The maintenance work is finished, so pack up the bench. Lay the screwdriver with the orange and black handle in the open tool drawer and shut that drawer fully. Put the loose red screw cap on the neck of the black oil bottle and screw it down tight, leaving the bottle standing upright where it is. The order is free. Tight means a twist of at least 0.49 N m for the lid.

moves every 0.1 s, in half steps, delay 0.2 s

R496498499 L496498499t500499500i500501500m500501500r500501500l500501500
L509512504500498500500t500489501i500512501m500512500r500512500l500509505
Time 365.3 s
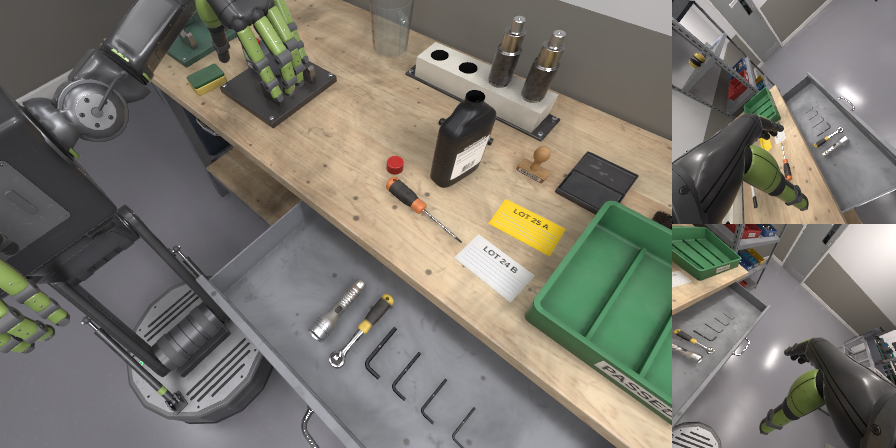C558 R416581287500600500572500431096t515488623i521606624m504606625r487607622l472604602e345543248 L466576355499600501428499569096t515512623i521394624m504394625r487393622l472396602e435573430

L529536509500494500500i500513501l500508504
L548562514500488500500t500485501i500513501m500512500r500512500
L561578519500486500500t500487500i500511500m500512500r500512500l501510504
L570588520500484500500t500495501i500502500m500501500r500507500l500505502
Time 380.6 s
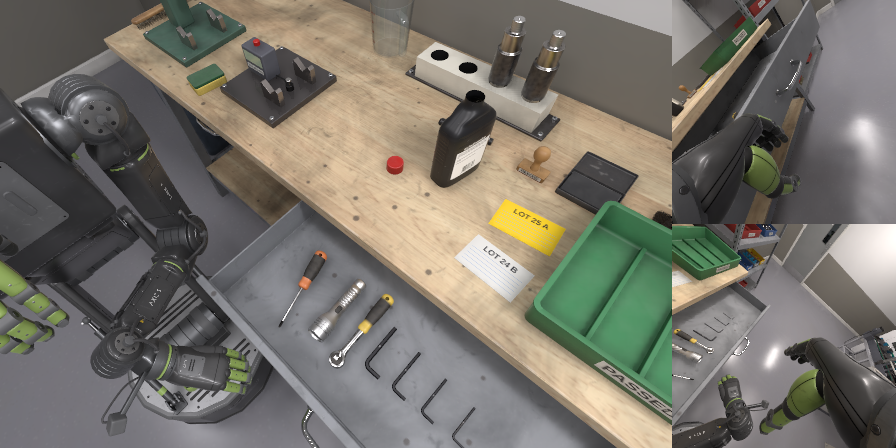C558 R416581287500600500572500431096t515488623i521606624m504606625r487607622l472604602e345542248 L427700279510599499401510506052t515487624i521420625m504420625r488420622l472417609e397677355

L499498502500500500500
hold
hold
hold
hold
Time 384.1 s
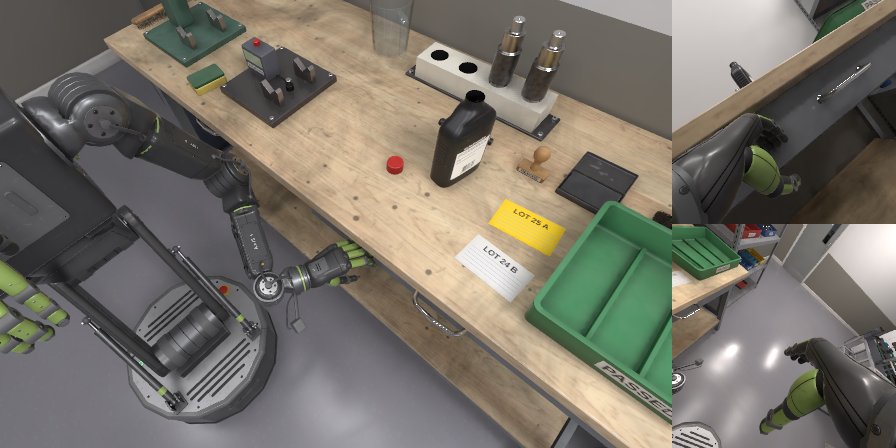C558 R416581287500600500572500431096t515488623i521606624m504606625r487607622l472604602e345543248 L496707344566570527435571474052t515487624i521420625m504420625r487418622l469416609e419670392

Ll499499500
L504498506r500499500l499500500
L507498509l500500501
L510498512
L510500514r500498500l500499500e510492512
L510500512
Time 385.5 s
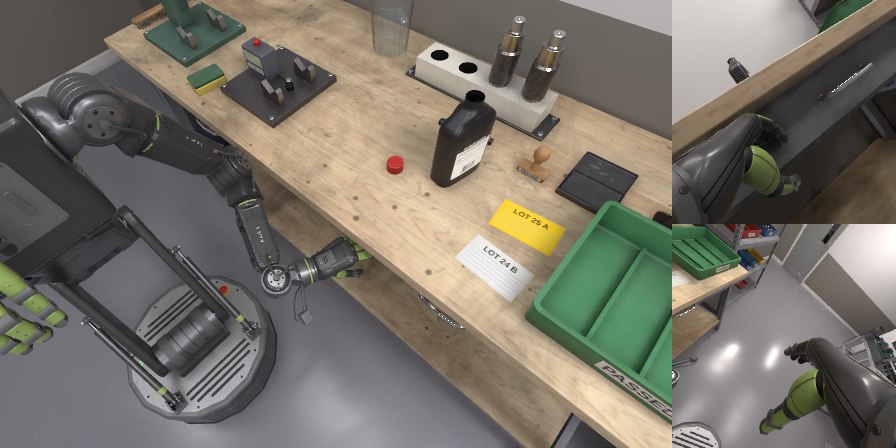C558 R416581287500600500572500431096t515488623i521606624m504606625r487607622l472604602e345543248 L500706348566571527435571473052t515487624i521420625m504420625r488421621l473418609e421668395

R499498502 Lr499495501
hold
hold
R496498500 L499498502
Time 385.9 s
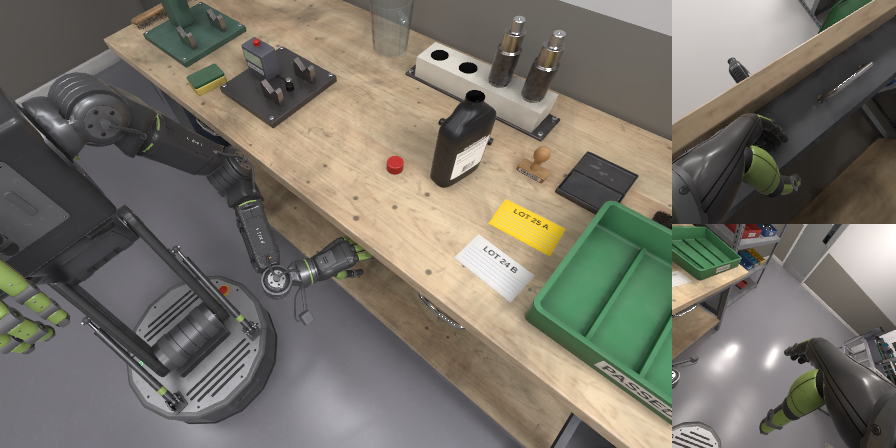C558 R417581287500600500572500431096t515488623i521606624m504606625r487607622l472604602e345543248 L500707348565571527435571473052t515487624i521420625m504420625r488421621l472417609e421668395

hold
L498498499500502500500t500504500i500496500m500496500r500492500l500496500
L482494480499506504500r500491500
L462488458498510506500r500490500
L443482436496516509500r500498500
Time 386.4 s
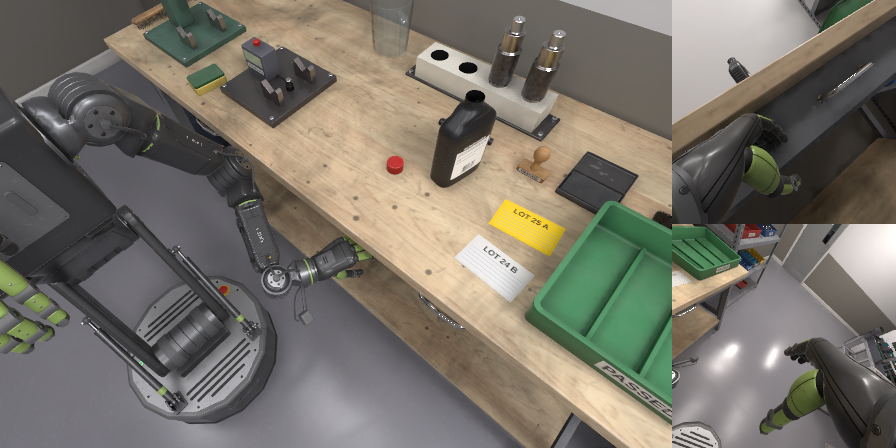C558 R416581287500600500572500431096t515488623i521606624m504606625r487607622l472604602e345543248 L500707347565571527434571474056t515488624i521418625m504418625r488418622l472415609e421669395

L432474425497518514500r500502500
L435452435498516523500r500504500e497504490
L445430452499510532500e511500489
L467404481501500543500e524496477
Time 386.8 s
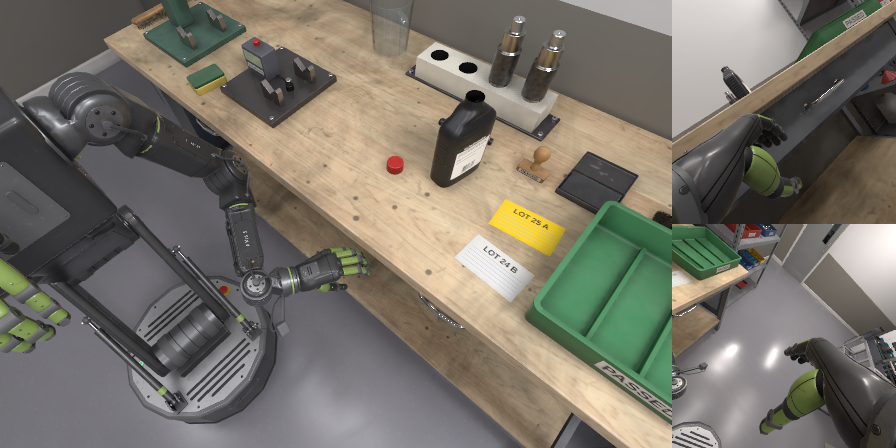C558 R416581287500600500572500431096t515488623i521606624m504606625r487607622l472604602e345543248 L487703334561577518426564480060t515491624i521416625m504416625r488413622l472413609e418670393

L482392502503492550500e525500456
L493402514504492546500e515504442
L496418518502492539500e506508432
L497426518503492533500e493512410
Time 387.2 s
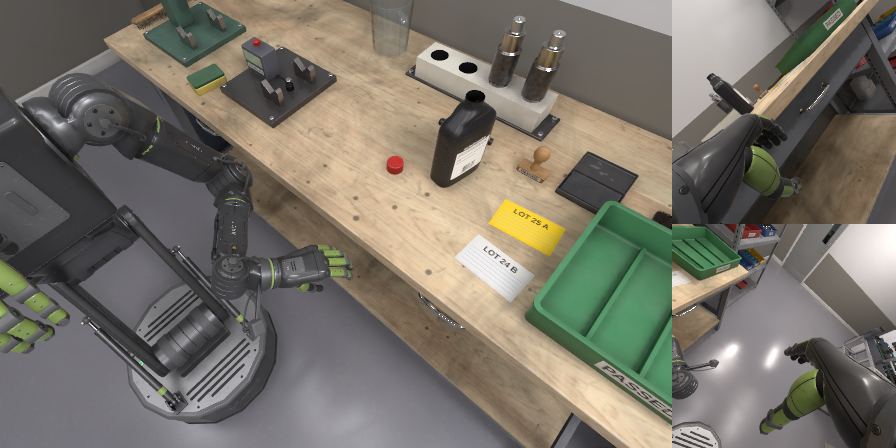C558 R416581287500600500572500431096t515488623i521606624m504606625r487607622l472604602e345543248 L481686330538591519411541480060t515491624i521416625m504416625r488415622l472413609e421670388

L505426526504492536500e467516355
L515428540505490543500e460494304
L520436555502486539500e489462319
L534442575495480519500e529456404
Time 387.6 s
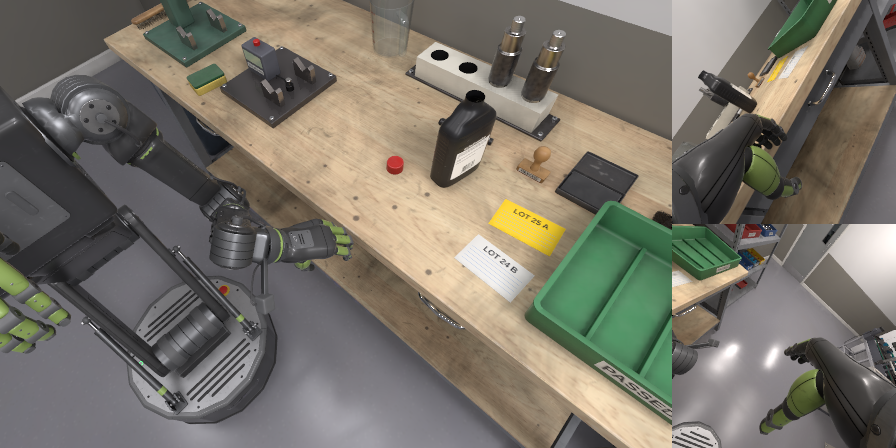C558 R416581287500600500572500431096t515488623i521606624m504606625r487607622l472604602e345543248 L481669334510597521405516475060t515491624i521416625m504416625r488415622l472413609e419673367

L550452594492472499500e554466482
L563466607491468490500e559476520
L567480606489470489500
L568488603489472489500
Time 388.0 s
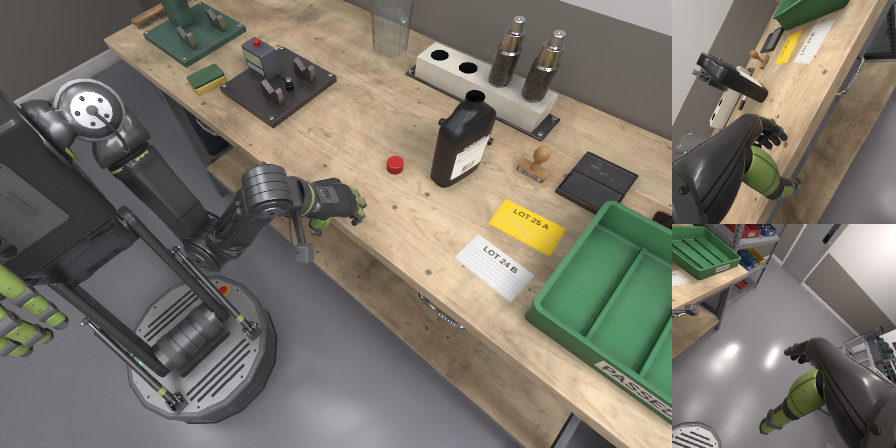C558 R416581286500600500572500431096t515488623i521606624m504606625r487607622l472604602e345542248 L488657349491598518408498461060t515491624i521416625m504416625r487415622l472413609e423665344

L564490597491474490500
L559488588493476491500
L552490579493478491500e540472513
L544492570495482492500e535472504
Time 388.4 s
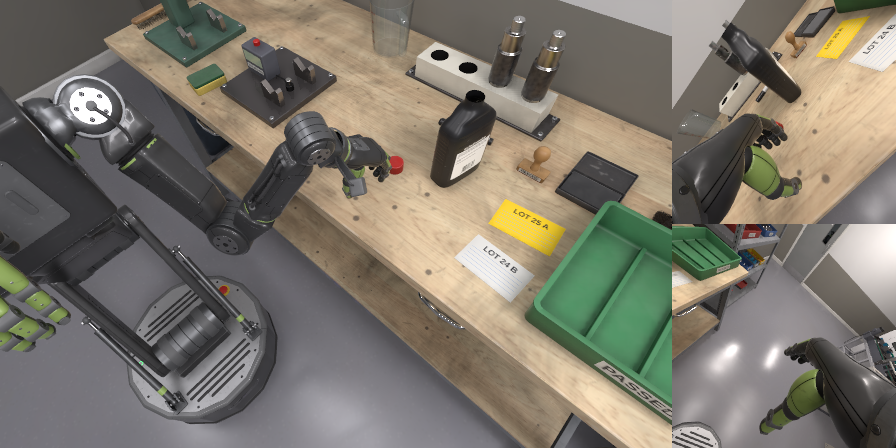C558 R417581287500600500572500431096t515488623i521606624m504606625r487607622l472604602e345542248 L503655371494600508418499442060t515491624i521416625m504416625r487415622l472413609e434660350

L540492560495484492500
L533492549496486494500
L523494536498490495500
L510496519499494497500
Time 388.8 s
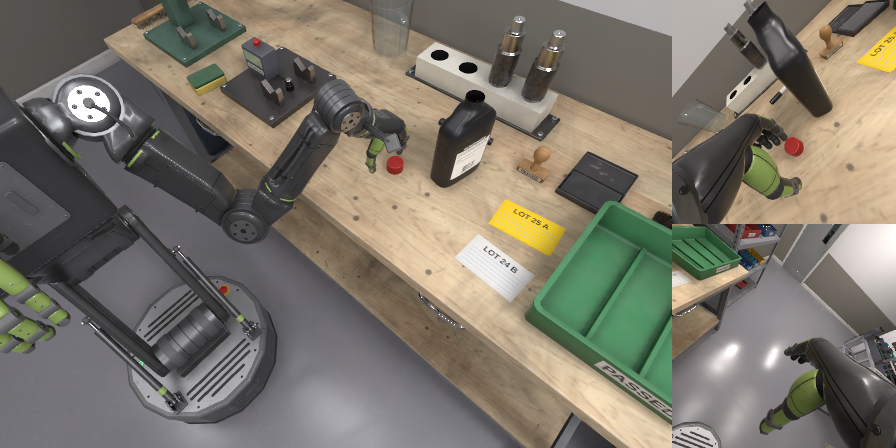C558 R416581287500600500572500431096t515488623i521606624m504606625r487607622l472604602e345543248 L515653387498600501428499431060t515491624i521416625m504416625r487415622l472413609e444653354

hold
hold
hold
hold
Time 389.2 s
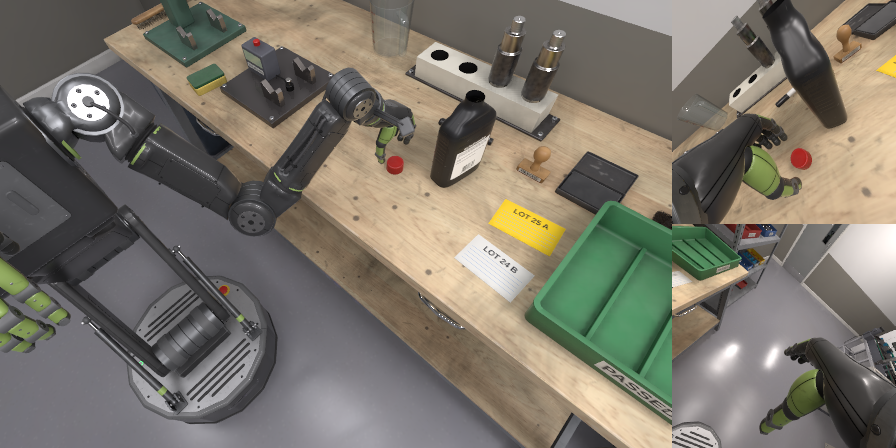C558 R416581287500600500572500431096t515488623i521606624m504606625r487607622l472604602e345543248 L517653390499600499431499428060t515491624i521416625m504416625r487415622l472413609e445652355

hold
L496496500
hold
hold
L503522503t500499500i500501500r500501500l500501500
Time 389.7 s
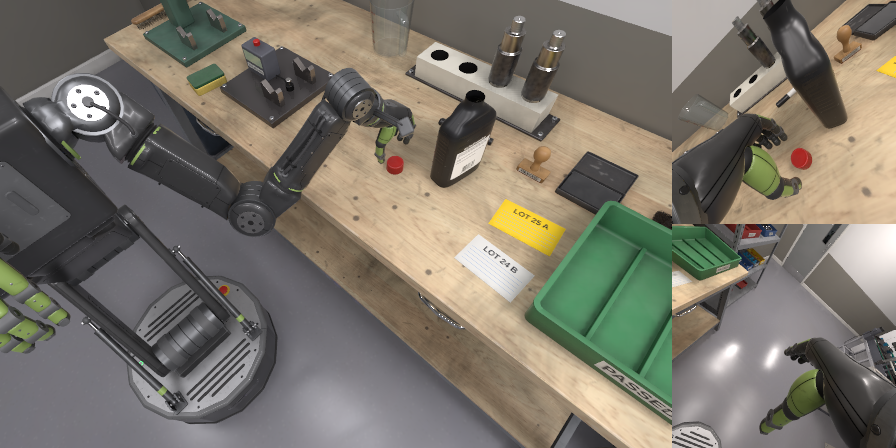C558 R416581287500600500572500431096t515488623i521606624m504606625r487607622l472604602e345543248 L517653390500600500431500428060t515491624i521416625m504416625r487415622l472413609e445653355

L511546506501500498500m500501500
L509554505
L503548503
L499538502
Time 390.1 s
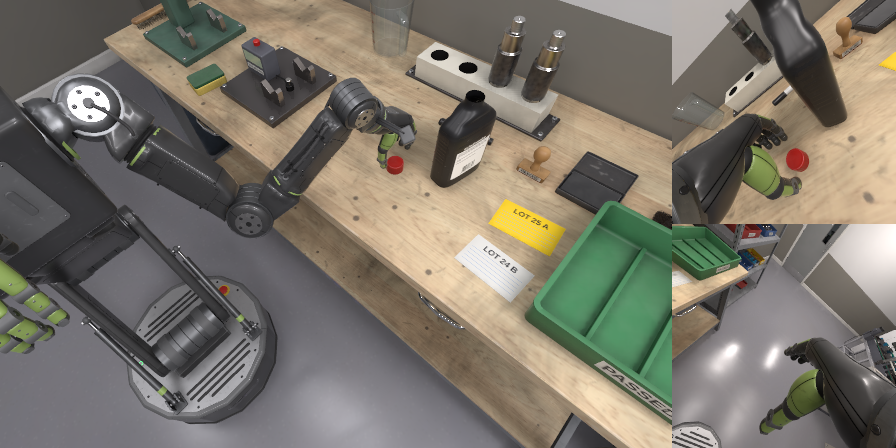C558 R416581287500600500572500431096t515488623i521606624m504606625r487607622l472604602e345543248 L519659391500600500431500428059t515490624i521417625m504416625r488416622l473414609e443654355

L497526501
L498514499
hold
hold
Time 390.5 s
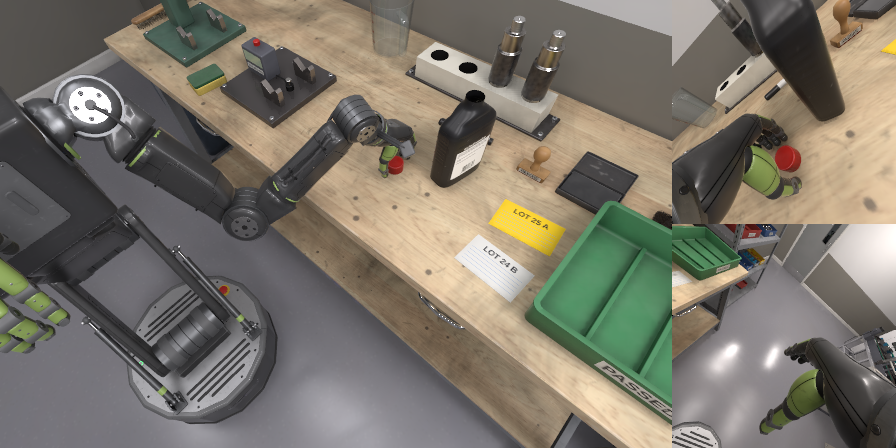C558 R416581287500600500572500431096t515488623i521606624m504606625r487607622l472604602e345543248 L519667392500600500431500428059t515490624i521417625m504417625r488416622l473414609e440658356

L496496500
hold
Lt500495500i500505500m500505500r500505500l500506500
hold
Lt500495500i500505500m500505500r500505500l500506500
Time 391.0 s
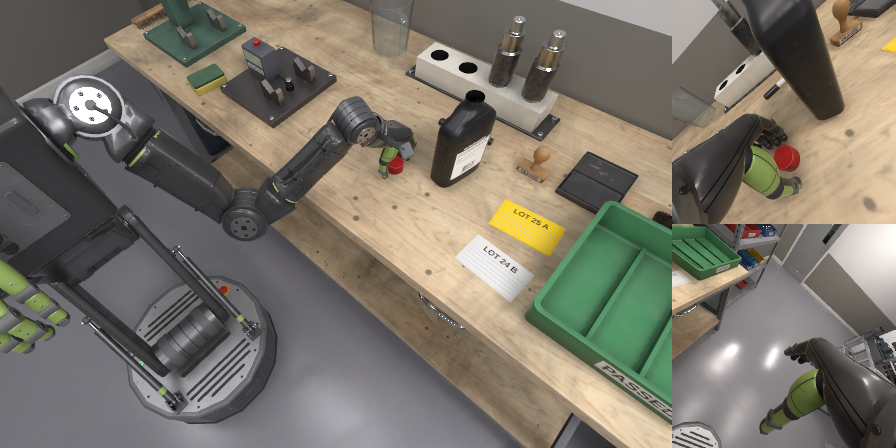C558 R416581287500600500572500431096t515488623i521606624m504606625r487607622l472604602e345543248 L519668392500600500431500428059t515490624i521417625m504417625r488416622l473414609e439658356

Lt500496500i500505500m500505500r500505500l500506500
Lt500496500i500505500m500505500r500505500l500506500
Lt500496500i500505500m500505500r500505500l500506500
Lt500496500i500504500m500505500r500505500l500506500
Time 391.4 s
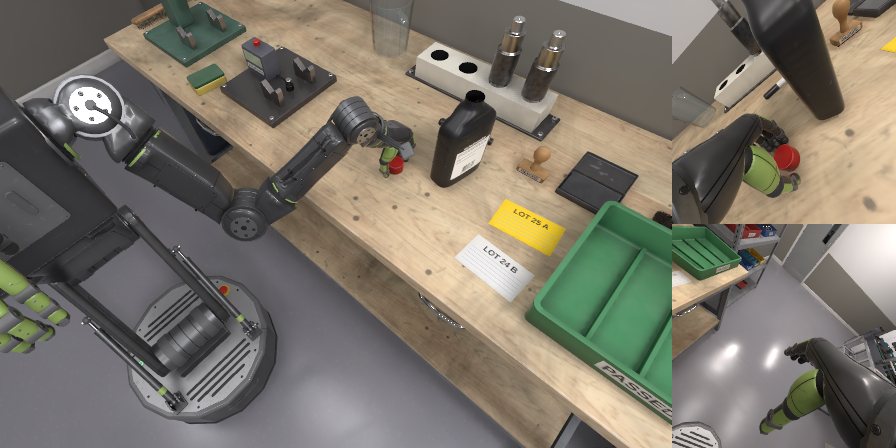C558 R416581287500600500572500431096t515488623i521606624m504606625r487607622l472604602e345543248 L519668391500600500431500428048t515485624i521423625m504422625r488422622l473422609e439658356

Lt500496500i500504500m500505500r500505500l500505500
Lt500496500i500504500m500505500r500505500l500505500
Lt500496500i500504500m500505500r500505500l500505500
Lt500501500i500502500m499500500r500505500l500505500
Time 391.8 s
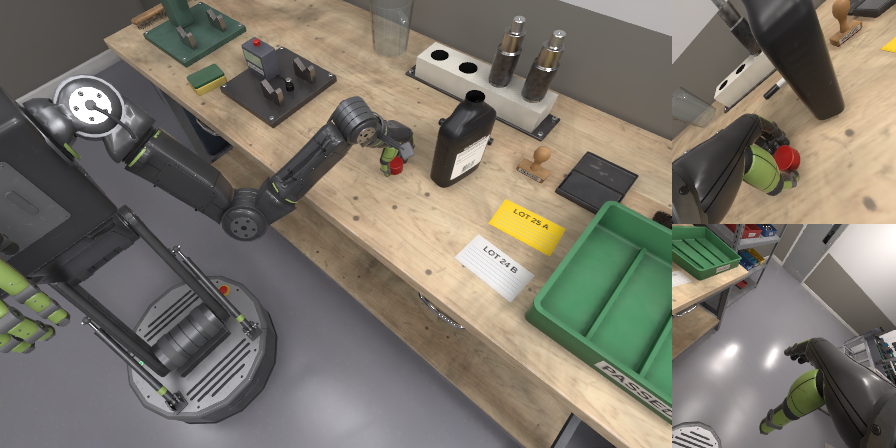C558 R416581287500600500572500431096t515488623i521606624m504606625r487607622l472604602e345543248 L519668391500600500431500428036t515480624i521429625m504429625r488429622l473430609e439658356

Lt501488498i499505499m500503499r500504500l500501500
Lt502475493i499510497m500506497
Lt503466489i499515496m500509497
Li500516495
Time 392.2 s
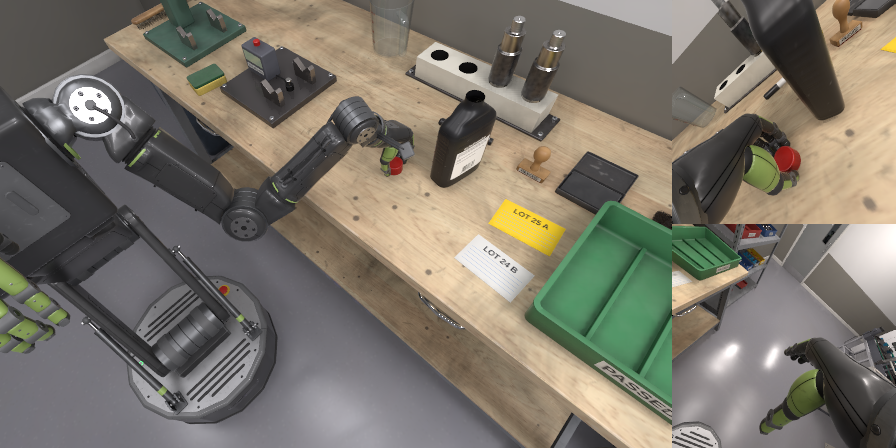C558 R416581287500600500572500431096t515488623i521606624m504606625r487607622l472604602e345543248 L519668391500600500431500428035t515480625i521430625m504430626r488434622l473434609e439658356

L498492499t502470490i500519495m501512496r500502500l500502500
L498470499
L498444499m501513496
L502420501
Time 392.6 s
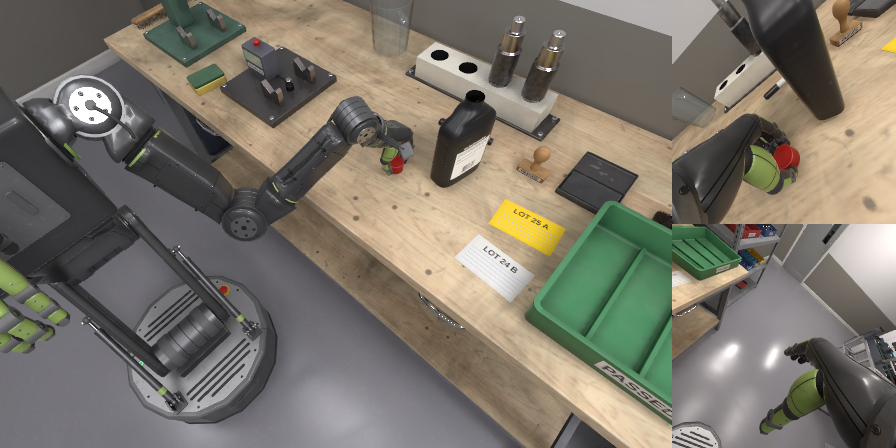C558 R416581287500600500572500431096t515488623i521606624m504606625r487607622l472604602e345543248 L519667391500600500431500428031t516476624i522430625m503430626r488435622l473433609e439658355

L506404500
L512394496
L518390496500498500500
L522388498e554410482
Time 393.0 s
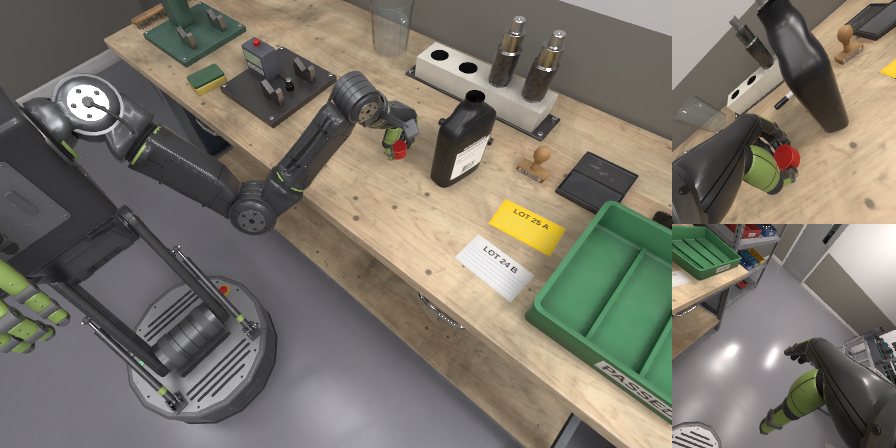C558 R416581287500600500572500431096t515488623i521606624m504606625r487607622l472604602e345543248 L521650391501600500431500428031t516476624i522430625m504430626r488437622l473435609e450647356

L520388497500498500500e548396464
L521386495500498500500e539388463
L523388496500498500500e534386478
L532396495e528394500
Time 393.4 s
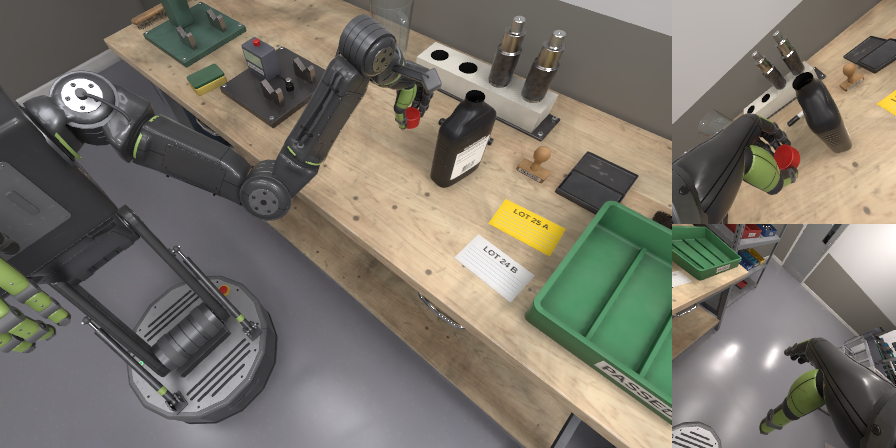C558 R417581287500600500572500431096t515488623i521606624m504606625r487607622l472604602e345543248 L525629391500600500432500427031t516476624i522430625m504430626r488437622l473435609e458632352

L541410494
L556438493500498500500
L567466491
L566488489499498497500
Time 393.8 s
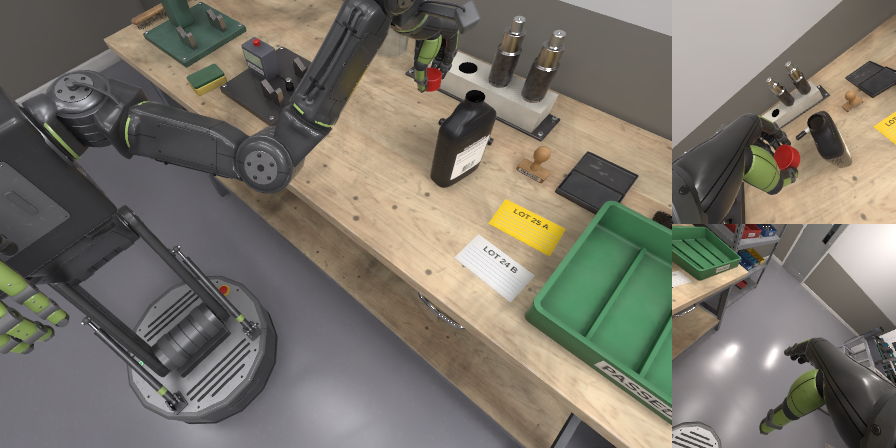C558 R416581287500600500572500431096t515488623i521606624m504606625r487607622l472604602e345542248 L533607390500600500433500426031t516476624i522430625m504430626r488437622l473435609e464609351

L557500489
L548502490
L537502493
L519500494
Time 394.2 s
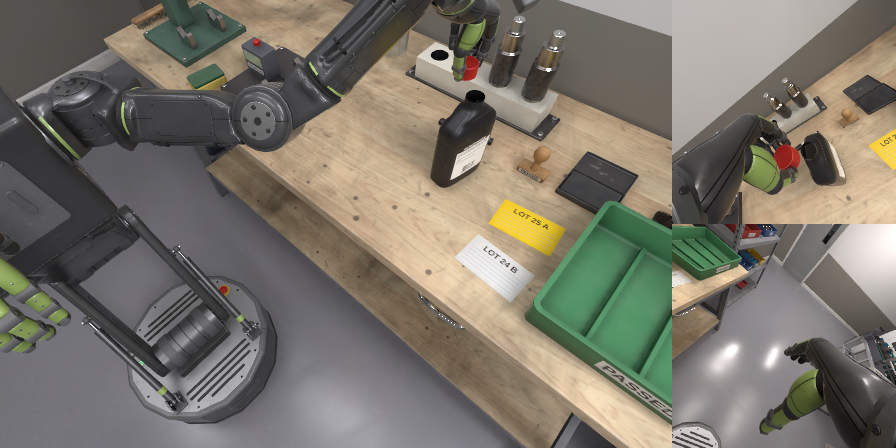C558 R417581287500600500572500431096t515488623i521606624m504606625r487607622l472604602e345542248 L547604388499600500434500425031t516476624i522430625m504430626r488437622l473435609e466594358

L505500498
hold
hold
hold
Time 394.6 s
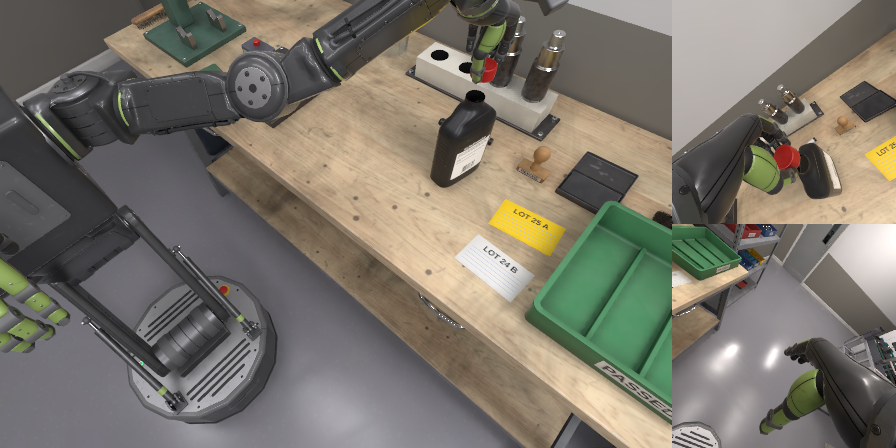C558 R416581287500600500572500431096t515488623i521606624m504606625r487607622l472604602e345542248 L552604387500600500434500425031t516476624i522430625m504430626r488437622l473435609e466587363

hold
L494496500
L492498499
L492498499
hold
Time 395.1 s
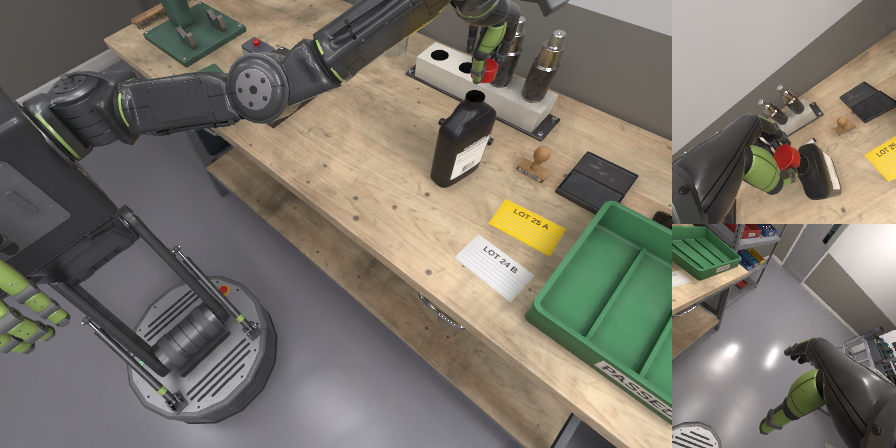C558 R416581287500600500572500431096t515488623i521606624m504606625r487607622l472604602e345542248 L553604387500600500434500425031t516476624i522430625m504430626r488437622l473435609e466587362

hold
L495510502
L493524502t501470490i498519494
L494526500
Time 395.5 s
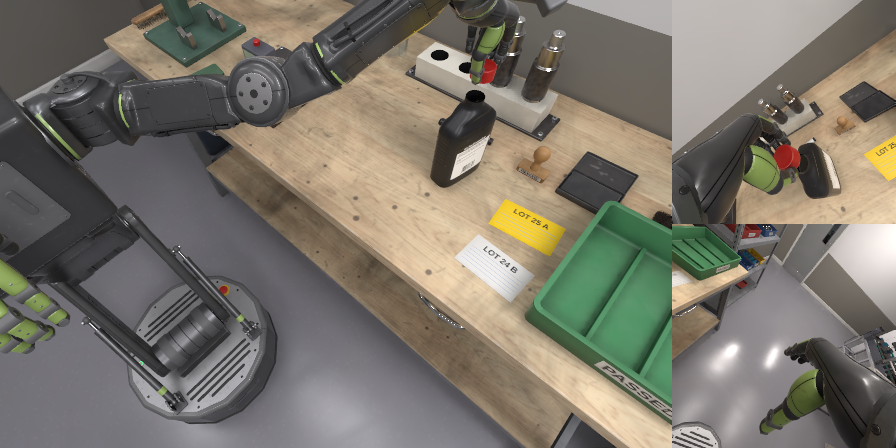C558 R416581287500600500572500431096t515488623i521606624m504606625r487607622l472604602e345542248 L552605387500600500434500425031t516476624i522430625m504430626r488437622l473435609e466588362

L496520500
hold
L496500500
hold
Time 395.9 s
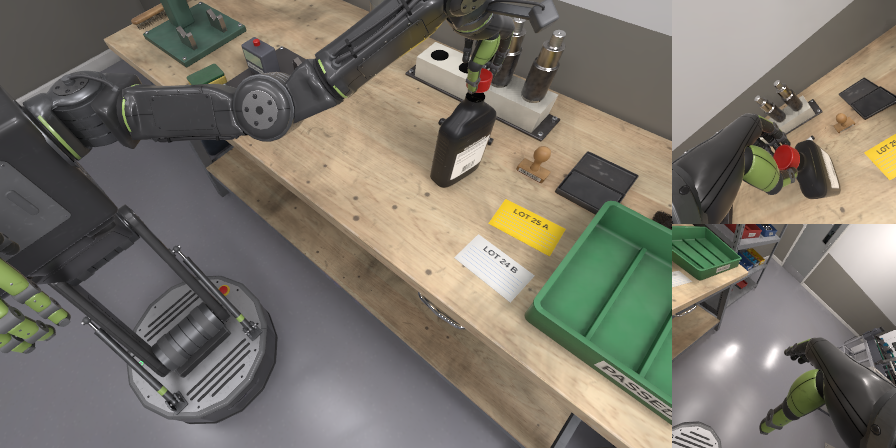C558 R417581287500600500572500431096t515488623i521606624m504606625r487607622l472604602e345542248 L552610387500600500434500425031t514476624i522430625m503430626r488437622l473435609e467595360

hold
hold
L496500500
L496504500
L496506500
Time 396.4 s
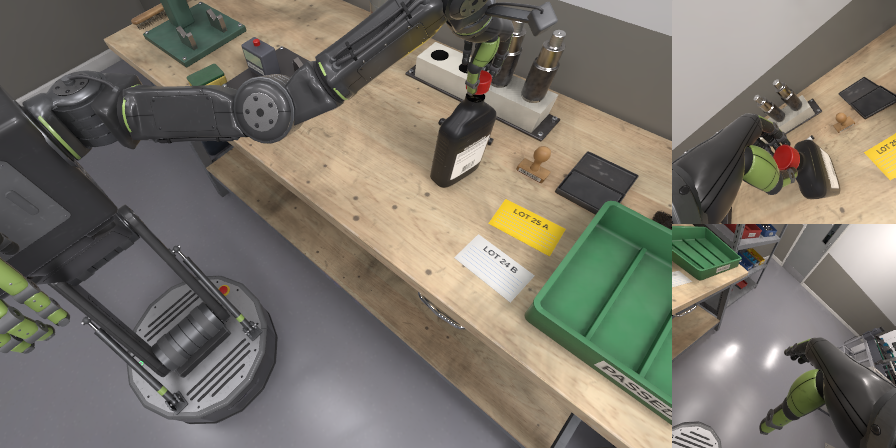C558 R416581287500600500572500431096t515488623i521606624m504606625r487607622l472604602e345542248 L552610387500600500434500425031t514476624i522430625m503430626r488437622l473435609e467595360

L496508500
L496508500
L496508499
L496510499
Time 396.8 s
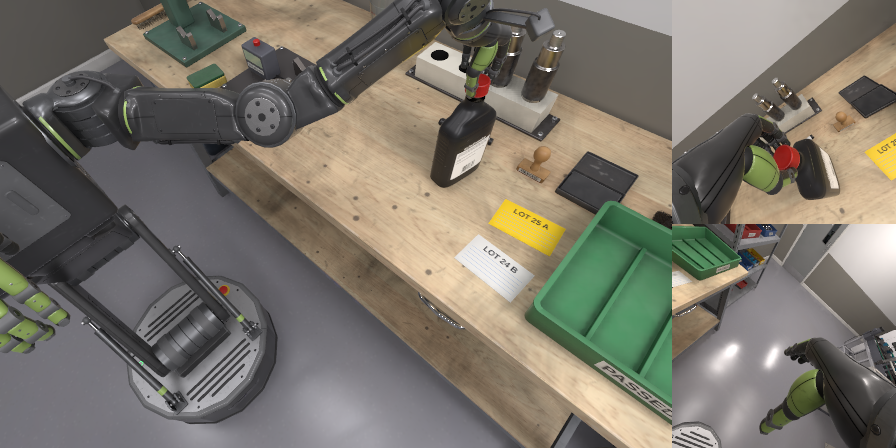C558 R416581287500600500572500431096t515488623i521606624m504606625r487607622l472604602e345542248 L552612387500600500434500425031t514476624i522431625m503430626r488437622l473435609e467596360

L496514499t504470490i498519494m502513495
L496510500
L496508500
L494506500
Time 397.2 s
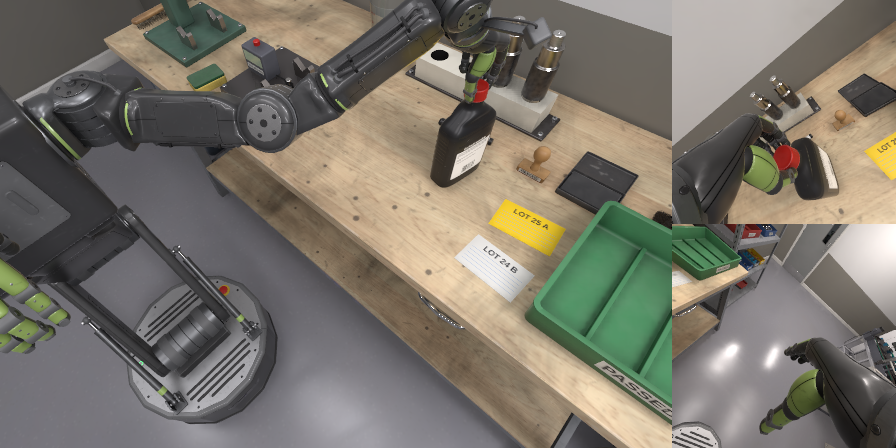C558 R417581287500600500572500431096t515488623i521606624m504606625r487607622l472604602e345542248 L552615387500600500434500425031t514476624i521431625m504430626r488437622l473435609e467599359

L494508500
L496512499
L496496499
hold
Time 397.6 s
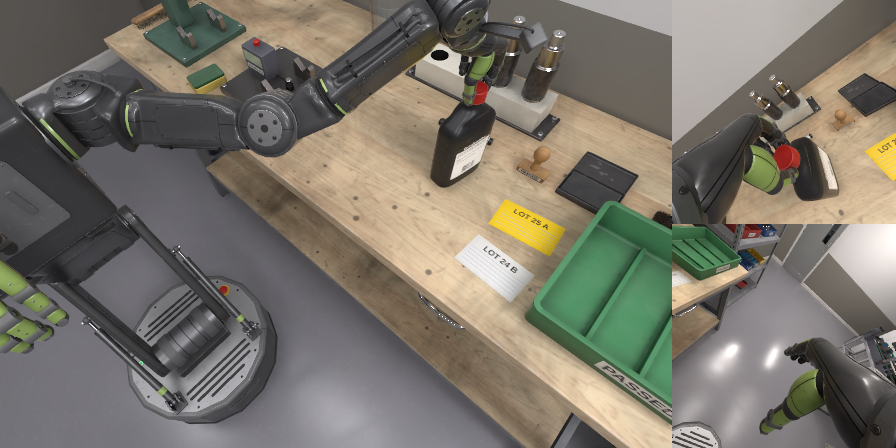C558 R416581287500600500572500431096t515488623i521606624m504606625r487607622l472604602e345542248 L552616387501600500434501425031t515477624i521430625m505431625r488437622l473435609e467601359

hold
hold
hold
hold
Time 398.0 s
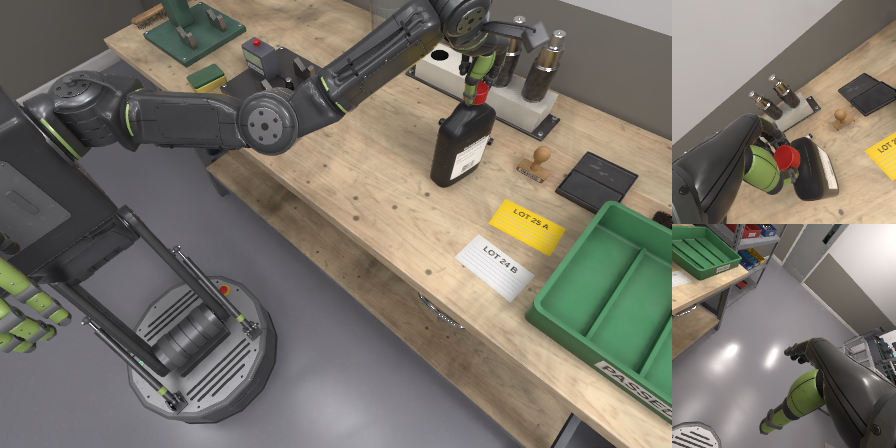C558 R417581287500600500572500431096t515488623i521606624m504606625r487607622l472604602e345542248 L552616387500600500434500425031t515477624i521431625m505431625r488437622l473435609e467600359

L494500498
L494504498500502500500
L496504500500524500500
L496504500500548500500
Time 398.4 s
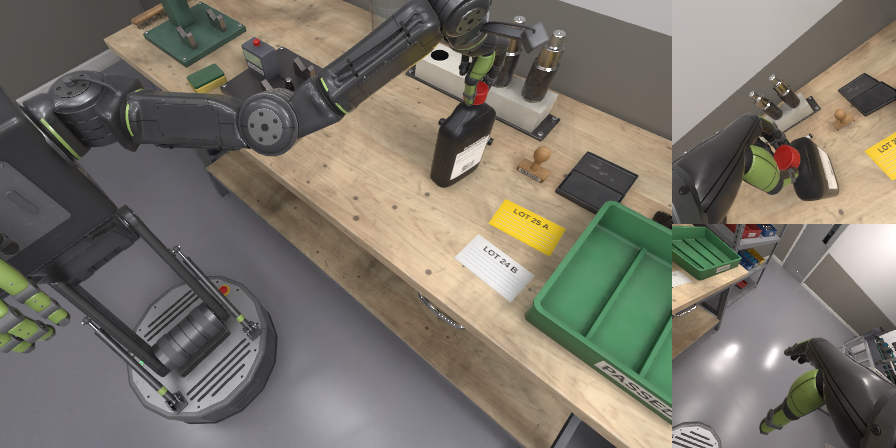C558 R416581287500600500572500431096t515488623i521606624m504606625r487607622l472604602e345542248 L552616387501600500433501426031t516477624i521430625m505431625r488437622l473435609e467601359

L496504499500560500500
L496504499500562500500
L494502500500562500500
L494502500500562500500t500470490m500512496
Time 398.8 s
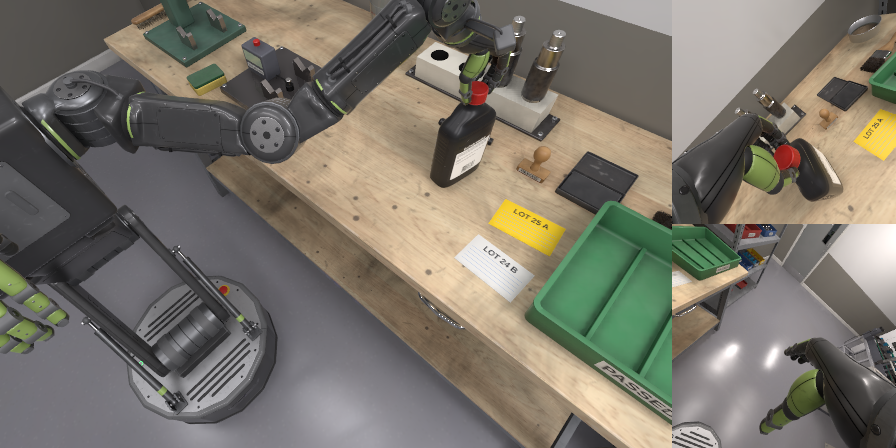C558 R416581287500600500572500431096t515488623i521606624m504606625r487607622l472604602e345542248 L552616387500600500412500452031t517477624i520430625m505431625r488437622l473435609e466604359

L496502499501564498500
L496502499499564497500
L496502500498562499500
L496500500500562500500
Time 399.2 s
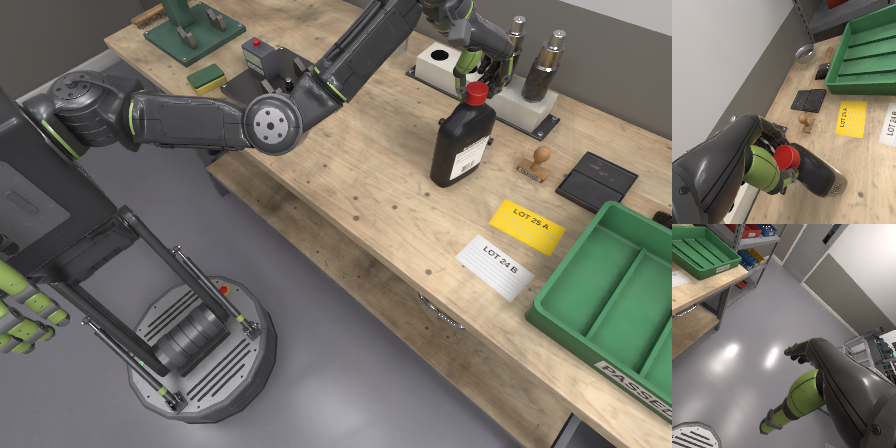C558 R416581287500600500572500431096t515488623i521606624m504606625r487607622l472604602e345542248 L552616387500600501400500496031t516477624i520431625m504431625r488437622l473435609e467604362

L496500500501562498500
L496500500499558497500
L494500500498538499500
hold
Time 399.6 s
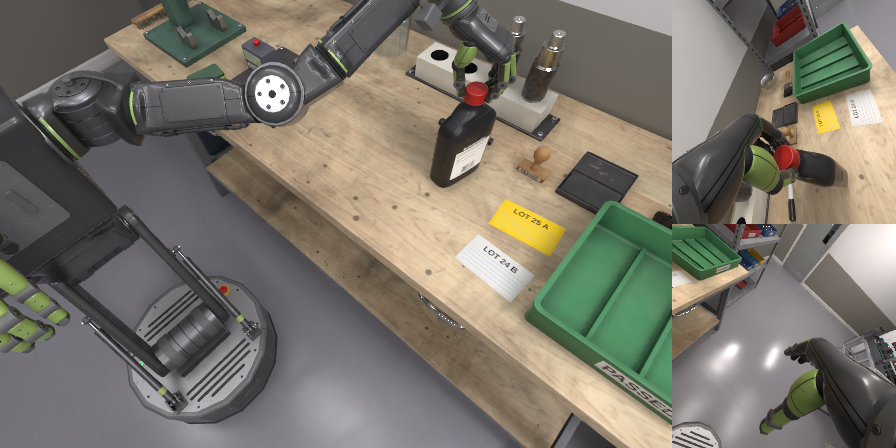C558 R416581287500600500572500431096t515488623i521606624m504606625r487607622l472604602e345542248 L551617387500600500410500544031t515477624i520431625m504431625r488437622l473435609e468596374

hold
hold
L496496499
hold
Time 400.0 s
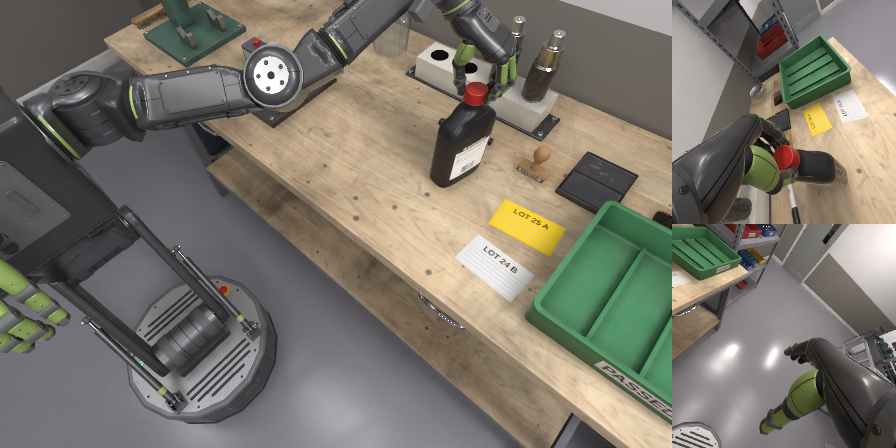C558 R416581287500600500572500431096t515488623i521606624m504606625r487607622l472604602e345542248 L551617387500600499413500550031t515477624i520431625m504431625r488437622l473435609e467595376

hold
hold
Lt500481495i500511497m501507498
Lt500497500i500502500m500501500
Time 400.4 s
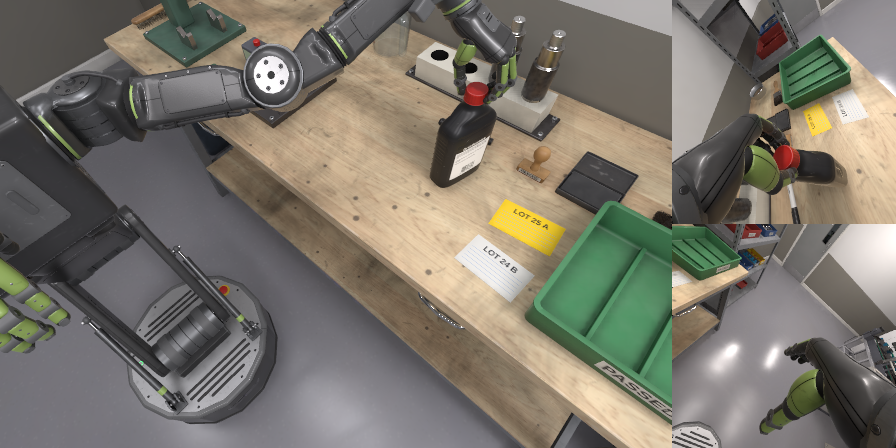C558 R416581287500600500572500431096t515488623i521606624m504606625r487607622l472604602e345542248 L551617387500600499413500550031t515477624i520431625m504431625r488437622l473435609e467595376

Lt500502500i500498500m500498500r500498500l500498500
Lt500504500i499496500m500496500r500496500l500496500
Lt500508500i500492500m500492500r500490500l500489500
Lt500520499i500479499m500482499r500477500l498476500
